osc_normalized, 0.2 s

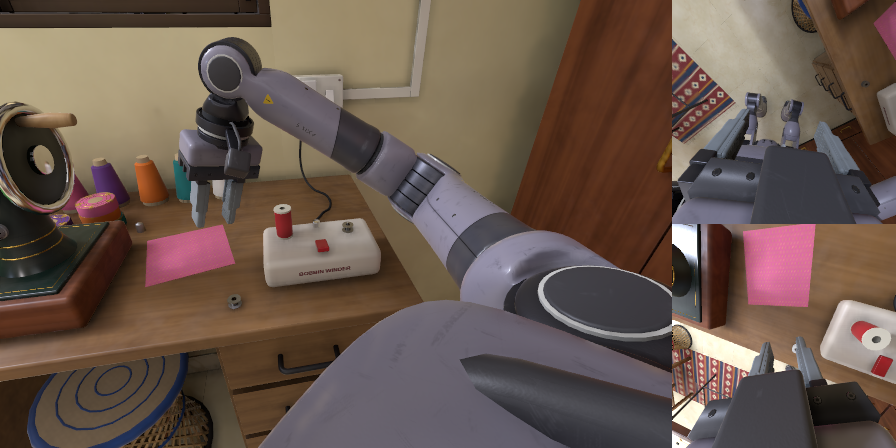R 497 -324 918, 26 15 -95, -31 -92 -23, 34. L 402 -28 1046, 0 0 -100, 0 -100 0, 94. Camera 108 -74 1167, 47 -70 -53, -83 -56 0

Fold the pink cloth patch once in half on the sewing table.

[0.273, 0.006, -0.088, -0.104, 0.137, -0.099, 0.28, 0.000, -0.001, 0.000, 0.000, 0.000, 0.000, -1.00]
